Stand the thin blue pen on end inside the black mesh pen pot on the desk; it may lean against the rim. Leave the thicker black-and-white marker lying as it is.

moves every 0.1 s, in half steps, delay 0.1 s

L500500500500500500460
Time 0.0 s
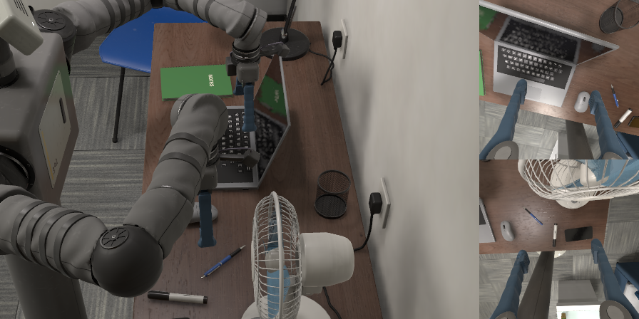C544 R485774490500600500514500401124e463705409 L508798597500600500515500401124e452747658

L499504485500498500460
L498512463499492503460
L496522431500486504500
L496532402500482504460
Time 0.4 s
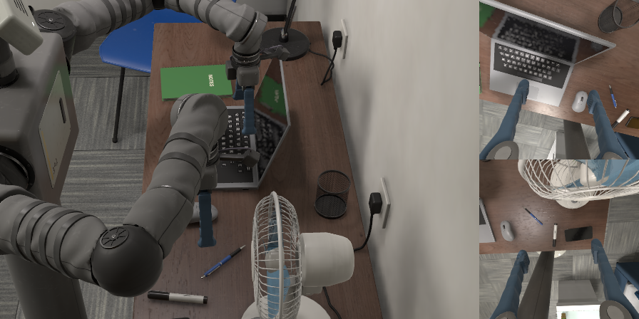C544 R485774490500600500514500401124e463705409 L507800592499600500519500402092e455748655

L494540384498478505460
L493546377498476505460e567530431
L492552380496476506460
L492556380496476506460
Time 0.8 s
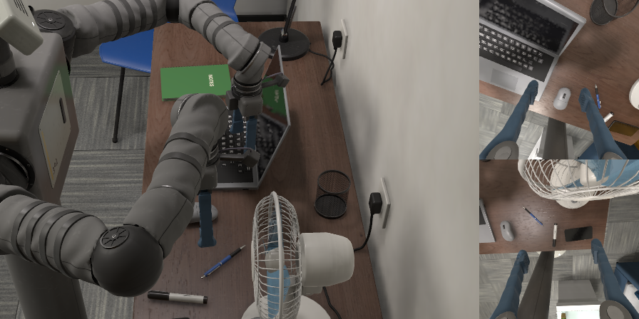C544 R485774490500600500514500401124e463705409 L506808570495600499533501405066e467752643

L493560382495476504461
L493562382495476504500
L491568387495474504500e537550418
L491574392495474504500e528558418
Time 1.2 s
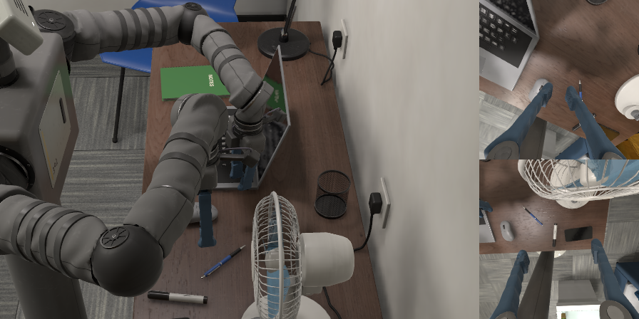C544 R485774490500600500514500401124e463705409 L505817552492600497545500411027e474757632

L492582400495470504500e518564425
L494592408494468505500e506568433
L495590429494468505500e496564449
L496580455494472505500
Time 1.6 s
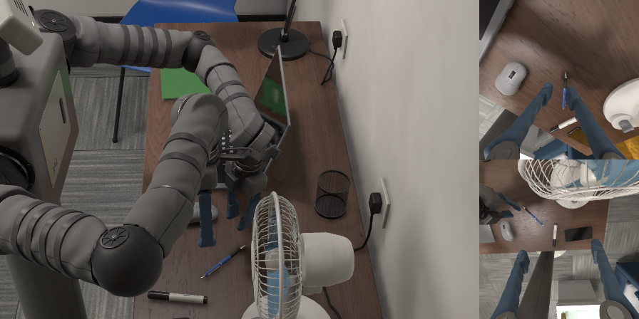C544 R485774490500600500514500401124e463705409 L503832534489599493561501420027e479767617

L499554478495480503500
L499528494
hold
L501502502
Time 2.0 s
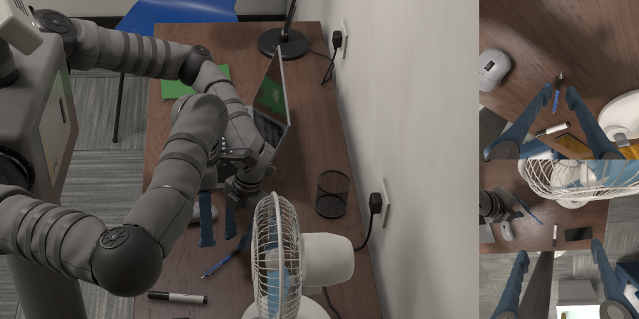C544 R485774490500600500514500401124e463705409 L503841530488599489569501428027e477774613

hold
hold
L500510500
L500524500500502500500
L500536500
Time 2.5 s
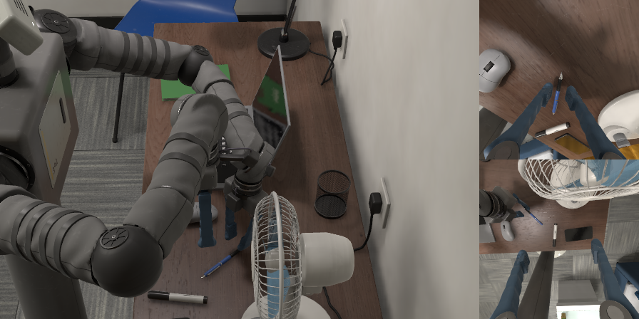C544 R485774490500600500514500401124e463705409 L503842530488599489569500428027e477775613

L502542499
L499538498
L500532500
L500520500
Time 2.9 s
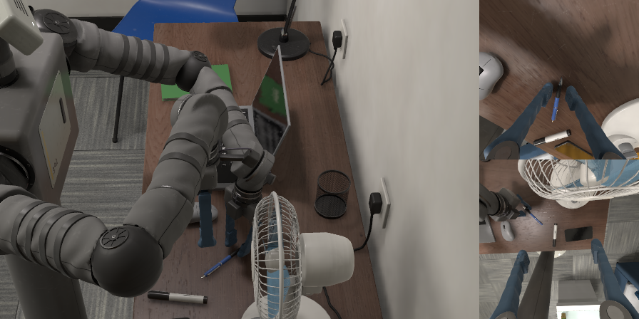C544 R485774490500600500514500401124e463705409 L503848530488599489568500427027e475778612

L500512500
hold
L500508500500500500474
hold
hold
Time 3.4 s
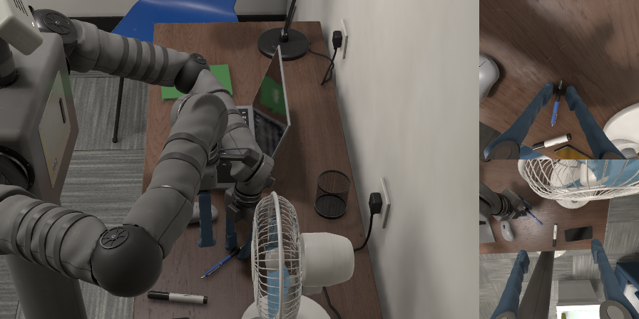C544 R485774490500600500514500401124e463705409 L503850530488599489568500427026e475779612

hold
hold
hold
hold
hold
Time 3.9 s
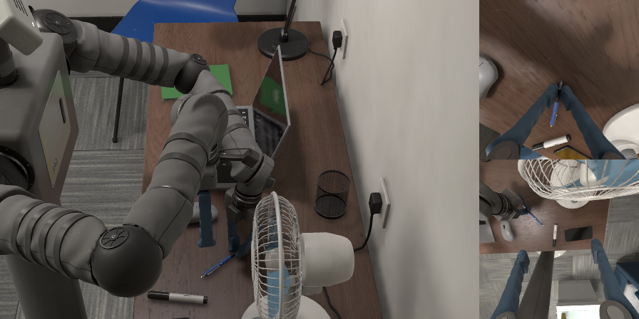C544 R485774490500600500514500401124e463705409 L503851530489599489568500427007e474780612

L499488503
L503468505502502499500
L516440510508502489500
L531422519516504482500
L546414527520504477500e531438496
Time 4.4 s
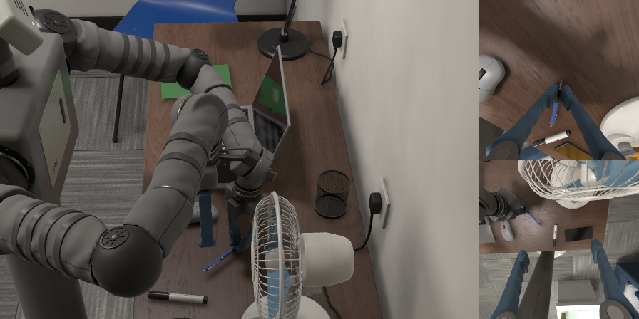C544 R485774490500600500514500401124e463705409 L505844531492599492568499426007e476777613

L553418532522504476500e529440495
L550436532521504479500
L539454526516504483500
L525474515510502489500
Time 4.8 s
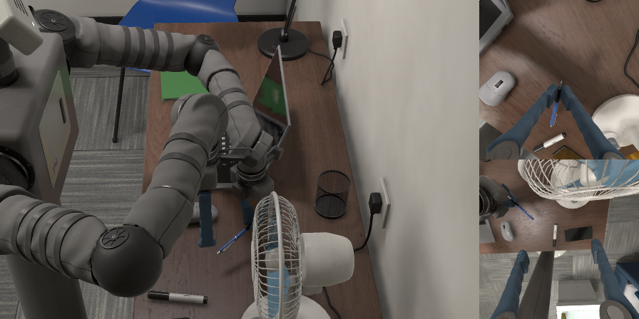C544 R485774490500600500514500401124e463705409 L513831536506600504566499425007e481766612

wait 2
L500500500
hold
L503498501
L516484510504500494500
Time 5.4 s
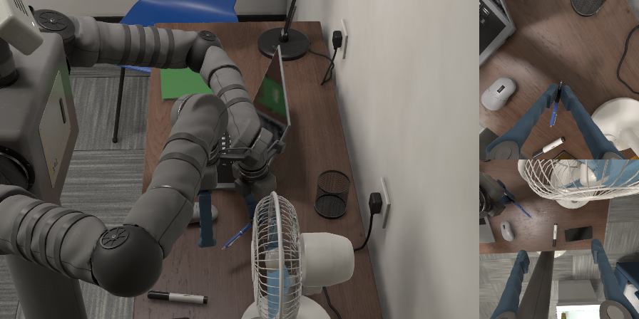C544 R485774490500600500514500401124e463705409 L516829537510599507565499424007e482763612

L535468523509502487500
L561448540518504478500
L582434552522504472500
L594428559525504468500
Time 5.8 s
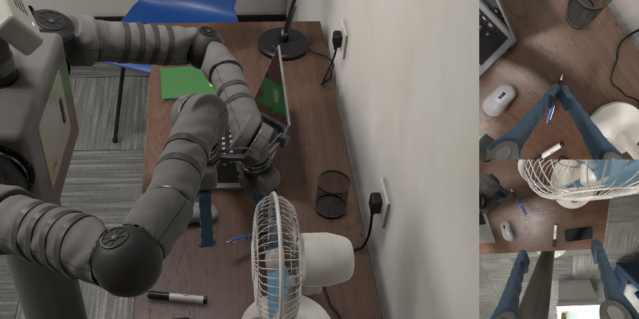C544 R485774490500600500514500401124e463705409 L521824541517598512564498423000e483759612

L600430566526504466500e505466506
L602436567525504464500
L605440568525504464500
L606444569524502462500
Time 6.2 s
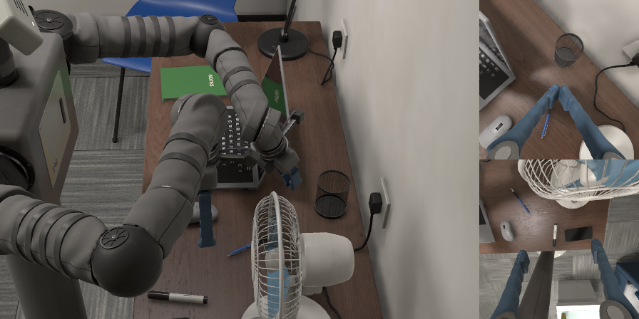C544 R485774490500600500514500401124e463705409 L539811552536590525562497421000e484752613

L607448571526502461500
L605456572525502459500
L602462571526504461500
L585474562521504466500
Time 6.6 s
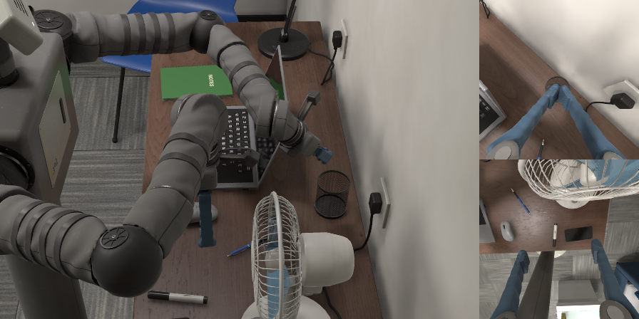C544 R485774490500600500514500401124e463705409 L558802565556574537560495420000e484751615

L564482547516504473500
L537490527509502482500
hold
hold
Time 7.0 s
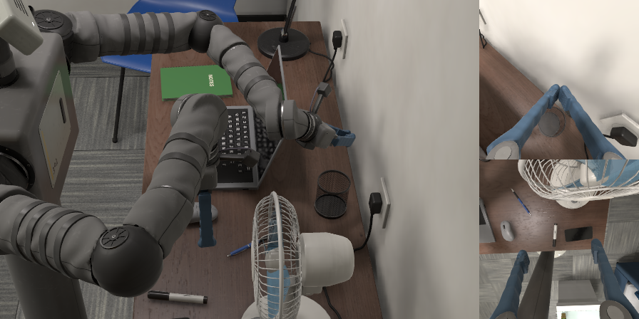C544 R485774490500600500514500401124e463705409 L571798574568559544558494419000e483752617

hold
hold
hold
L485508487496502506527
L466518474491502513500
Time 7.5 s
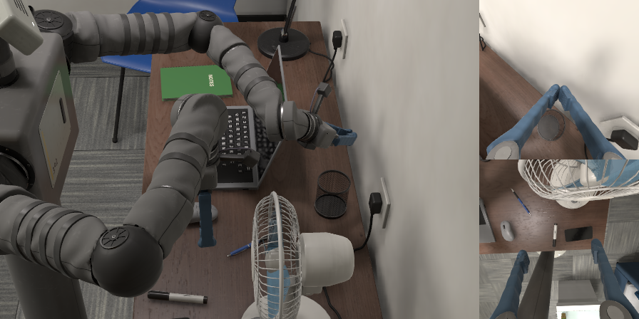C544 R485774490500600500514500401124e463705409 L571798574569558544557493418000e483752617

L438530454485504525500e500500500
L419542441481504531500e501502497
L408550433480506536500
L403556431478506537500
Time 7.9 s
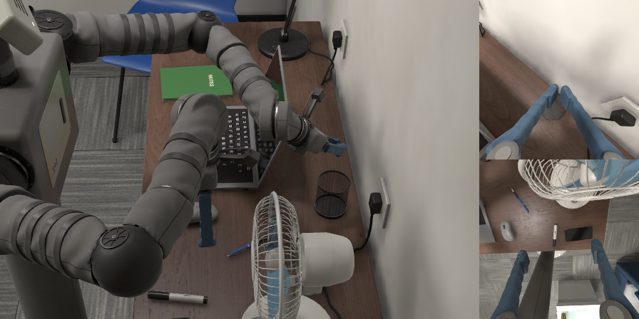C544 R485774490500600500514500401124e463705409 L562803567562569537556494418015e483753617

L402562433479504539500
L403566435479504539500
L407572438479504541500
L413576442478504542500
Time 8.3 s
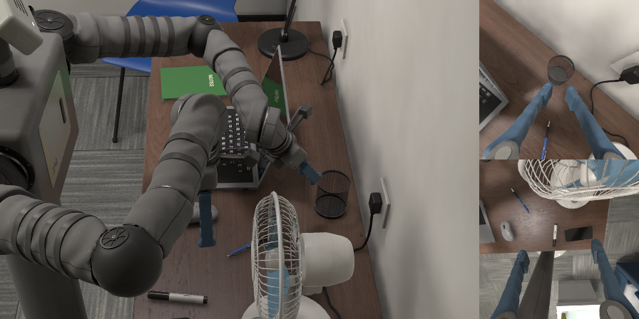C544 R485774490500600500514500401124e463705409 L544813555545585526555496416027e483755616

L420578447477504540500
L429580454477504540500
L443582463479504539500
L455580470480504538500
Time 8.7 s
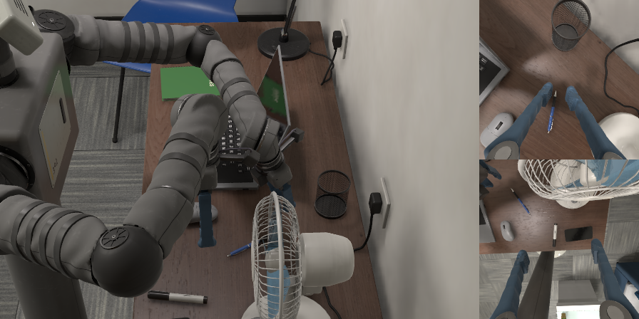C544 R485774490500600500514500401124e463705409 L530827546523596512553498415027e481762614

L469570481482504533500
L481554489485502525500
L492532497492502515500
hold
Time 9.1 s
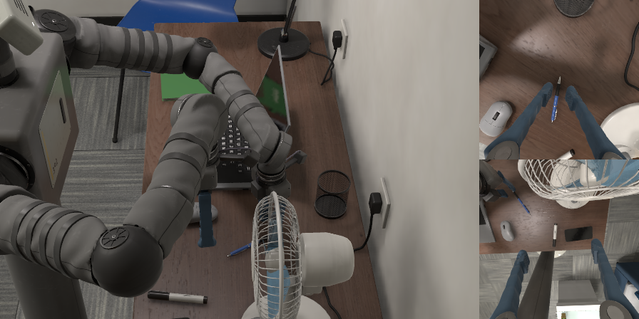C544 R485774490500600500514500401124e463705409 L523841542501600501552500414027e479770612

hold
hold
L500516500
L500530500
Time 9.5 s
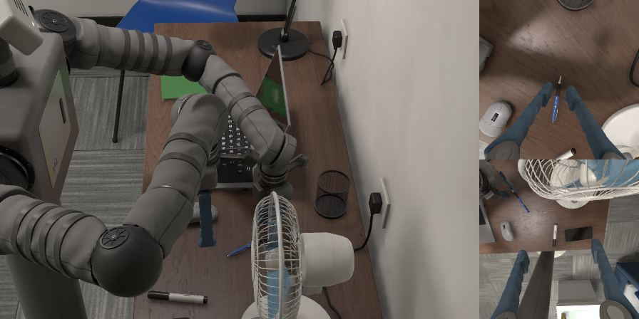C544 R485774490500600500514500401124e463705409 L523842542500600500551500414027e479770612

L500542500
L502540499
L500534500
L500526500
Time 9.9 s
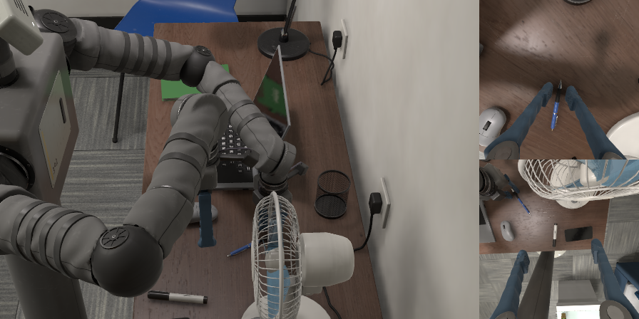C544 R485774490500600500514500401124e463705409 L523849542499600500551500414027e478774611

L500516500
L499510498
hold
hold
L500506500500500500490
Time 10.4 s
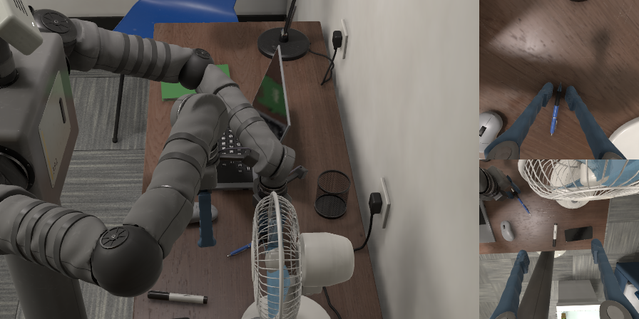C544 R485774490500600500514500401124e463705409 L523851542500600500551500414026e477775611

L500506500500500500490
L500506500500500500490
L500506500500500500478
hold
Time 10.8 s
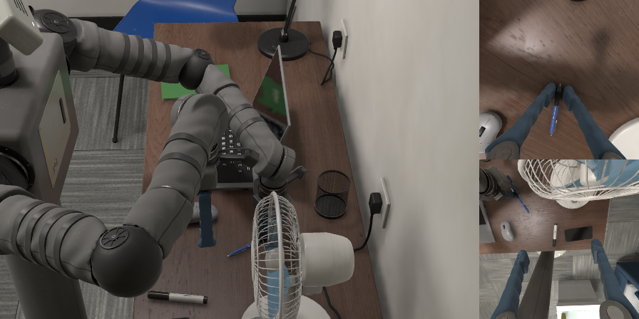C544 R485774490500600500514500401124e463705409 L523851541500600500551500414016e477775611

hold
hold
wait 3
L502480504502498499500
L505456506502498495500
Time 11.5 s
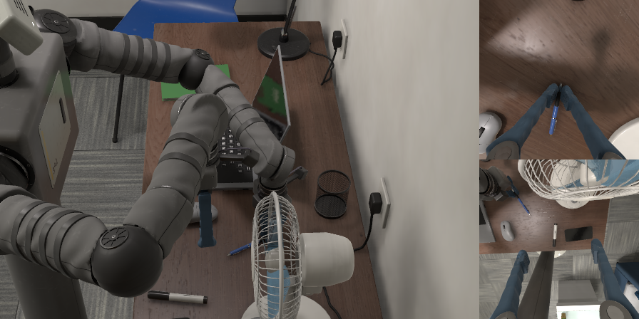C544 R485774490500600500514500401124e463705409 L523851541500600500551500414007e477775611

L519424511509498482500
L528410518516498473500
L534416520518498472500
L531434519515498475500
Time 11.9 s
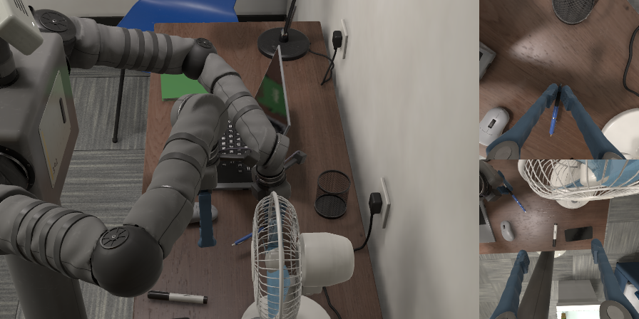C544 R485774490500600500514500401124e463705409 L526838544512599506552499415007e479769613

L521462512
hold
hold
hold
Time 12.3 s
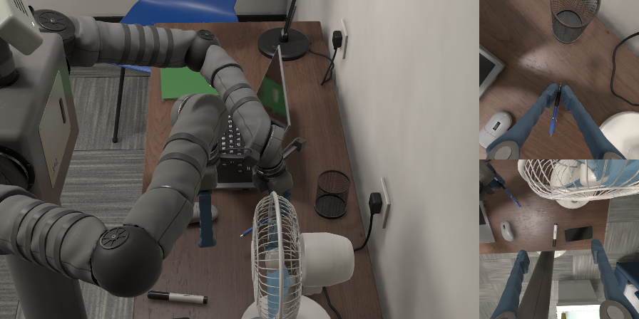C544 R485774490500600500514500401124e463705409 L530832546520597511553499415007e481764614

hold
L512482507505500491500
L526464517508498485500
L547440529514498473500
L560426538518496467500e509468505
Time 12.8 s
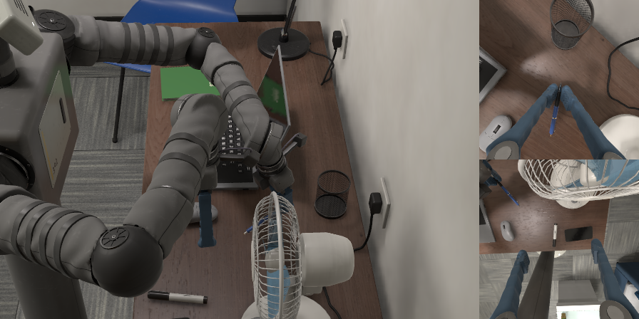C544 R485774490500600500514500401124e463705409 L534826548528595515553498415007e482761615

L573418547521496461500
L578418552521496461500
L584424555523496460500
L585430557521494459500
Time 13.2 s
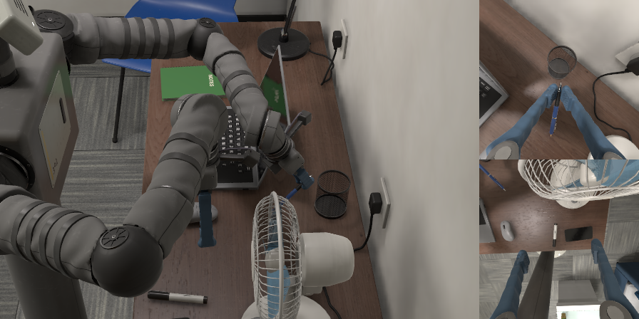C544 R485774490500600500514500401124e463705409 L546814556546585526554496416007e483756615

L584436560521494459500
L580442562521496459500
L577450561522496458500
L572458559521494459500
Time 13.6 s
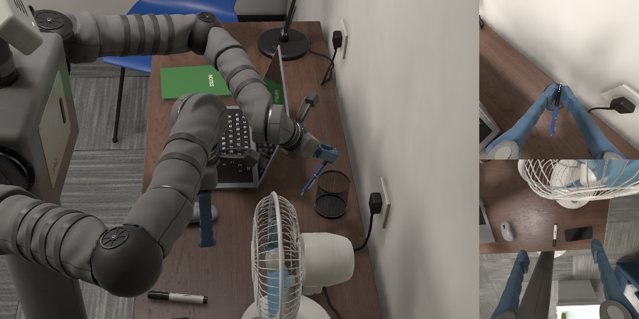C544 R485774490500600500514500401124e463705409 L561802567564567538556493417007e483753617

L559470550517496465500
L543482539514496473500
L524492522508498483500
hold
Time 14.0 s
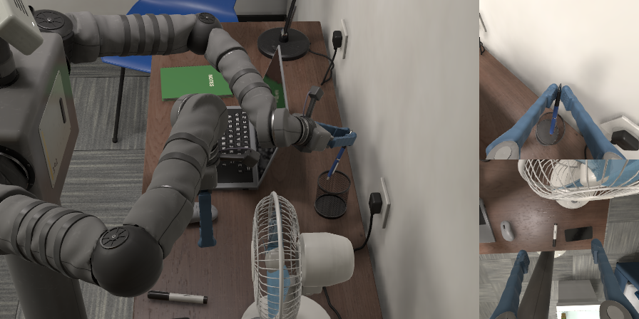C544 R485774490500600500514500401124e463705409 L571797575574549546557491418007e482754618

L503500501501500497500
hold
hold
L498516496502502499500
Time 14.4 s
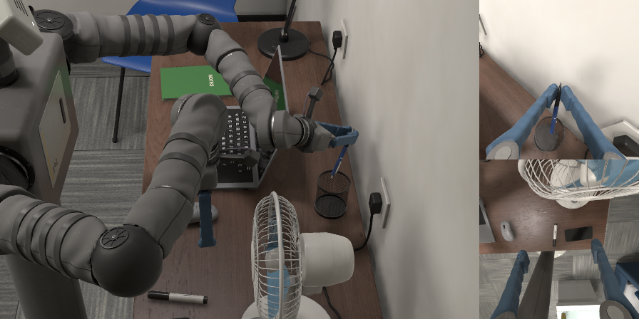C544 R485774490500600500514500401124e463705409 L572797576575547546557490418007e482755618

L497534493505502497500e500512491
L494560487510504493500e500526482
L494576483514506491500e500538476
L493586481514508491500e498546472
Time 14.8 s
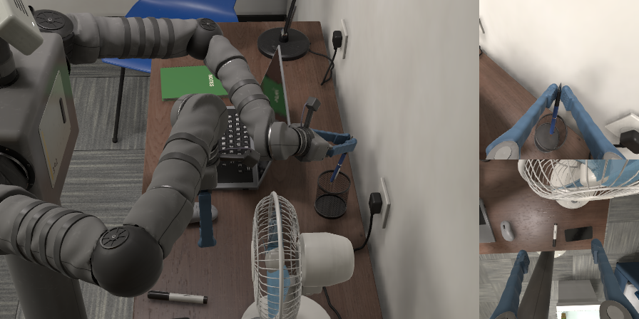C544 R485774490500600500514500401124e463705409 L571804574577543547555492417007e482757616

L493582481514508491500e496544473
L493568486512508492500e495536476
L494552487508506494500
L496536491505504496500
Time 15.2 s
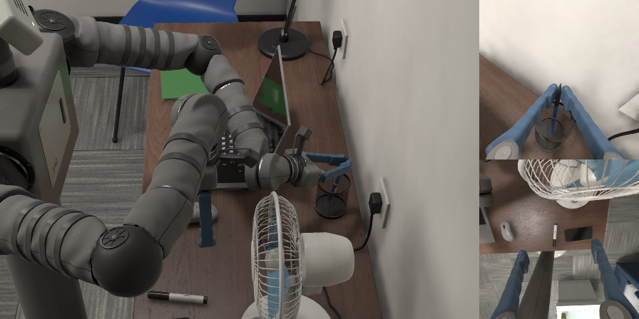C544 R485774490500600500514500401124e463705409 L570819571581535546551496414007e482766610

L497526495503502496500
L499516498
L499508498
hold
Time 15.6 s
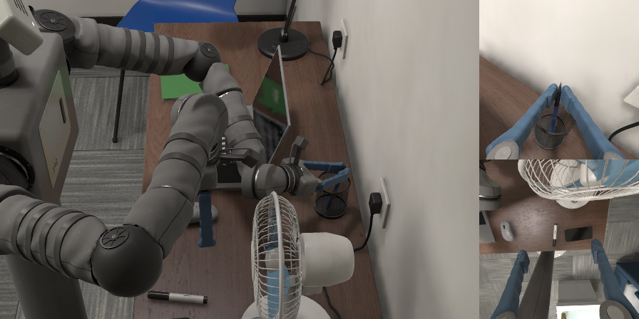C544 R485774490500600500514500401124e463705409 L570822570582533546550497413007e481768609

hold
hold
L500500500500500500515
hold
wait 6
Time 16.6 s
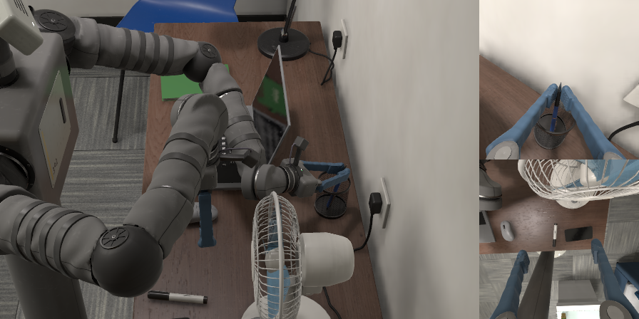C544 R485774490500600500514500401124e463705409 L569822570582533546550497413018e481768609

hold
hold
L494494496
L486482489
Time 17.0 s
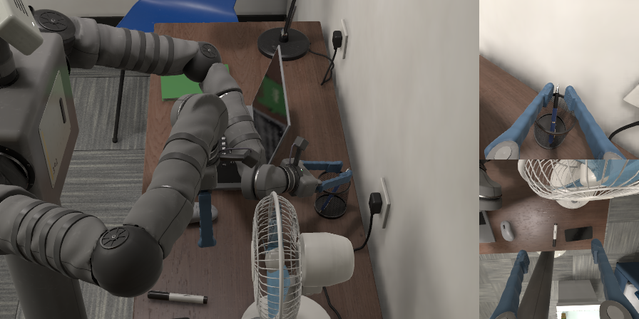C544 R485774490500600500514500401124e463705409 L569822570582533546550497413022e481768609

L473464480
L457446470e501494506
L447432463e500496504
L445422459e495512503
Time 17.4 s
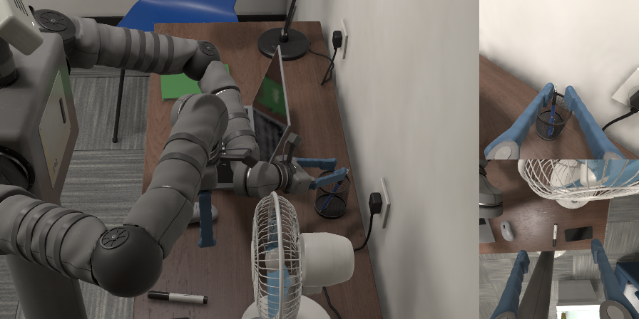C544 R485774490500600500514500401124e463705409 L562814565583533546549496413022e481768610

L452428465502500499534e488530497
L463442473e486538493
L477462484502498499500e488532493
L489480492
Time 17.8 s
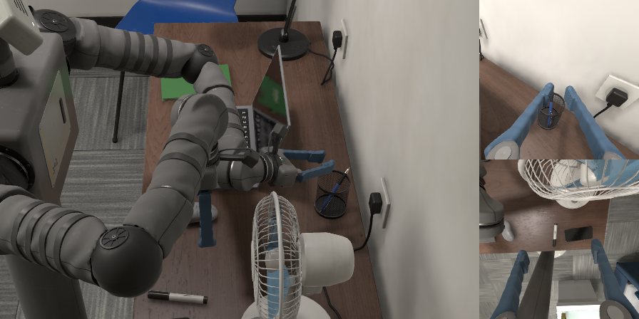C544 R485774490500600500514500401124e463705409 L556804560583533545549497413023e479771610

hold
hold
hold
hold
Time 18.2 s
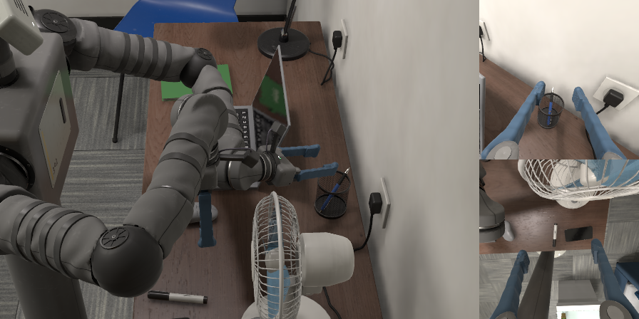C544 R485774490500600500514500401124e463705409 L555802559582533546550497413056e479774609

hold
hold
hold
hold
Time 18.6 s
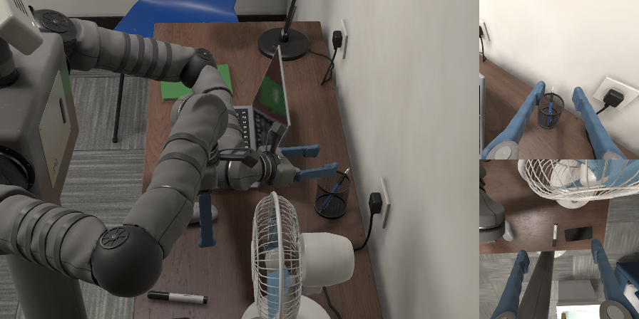C544 R485774490500600500514500401124e463705409 L555802560582533546550497413056e479774609

hold
hold
hold
hold
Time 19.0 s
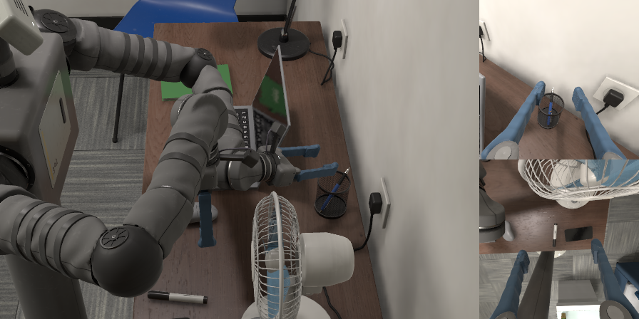C544 R485774490500600500514500401124e463705409 L555802560582533546550497413056e479774609

done
